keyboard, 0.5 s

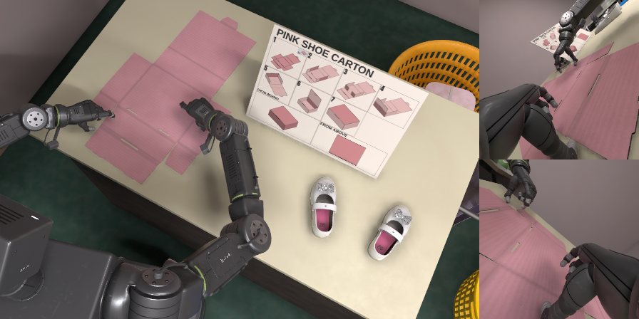R -140 1259 616, -26 93 26, -65 -37 66, 42, tips 13 2 99, 13 77 101, 5 36 62, -8 34 56, -18 33 50. L -398 1261 597, 35 93 13, -87 37 -33, 40, tips 13 -3 99, 13 -74 97, 5 -37 62, -8 -33 56, -18 -33 50. Base. Camera 1281, 0 93 36, 100 0 0

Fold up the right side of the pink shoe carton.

R> f3 x4 thumb 0 1 -1 index 0 -2 -2 little 0 0 1 L> d7 f3 s15 x1 thumb -1 -1 -1 index 0 1 -1 middle 0 0 1 ring 0 -1 0 little 0 0 1
